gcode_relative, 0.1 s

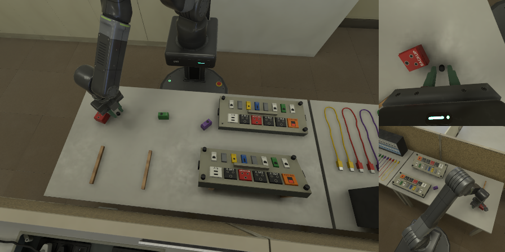R 491 -292 741, 0 0 -100, -83 56 0, 28. Base. Camera 843 76 1430, -41 -6 -91, -10 99 -2

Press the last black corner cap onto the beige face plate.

G4 P0
